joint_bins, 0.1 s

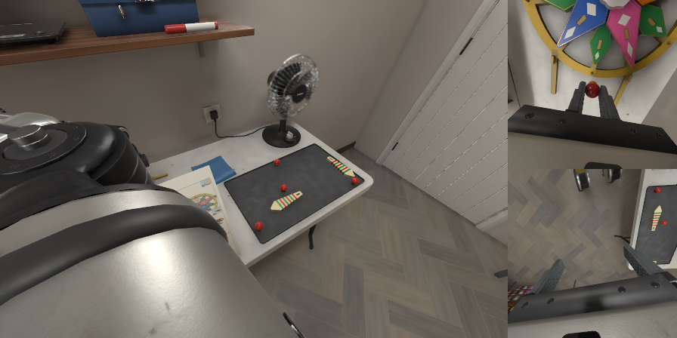R joints 104 32 -68 101 -71 116 -104, 384 -120 1201, 0 0 -100, 0 100 0, 110. L joints 90 120 -128 82 96 -52 -53, 76 650 814, 0 0 -100, 23 97 0, 25. Torso joints 456. Base. Head 49 46. Camera 93 61 1330, 46 52 -72, 75 -66 0

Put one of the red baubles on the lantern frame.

127 129 128 130 127 127 128 255 133 128 121 126 127 131 127 0 130 128 128 128 128 128
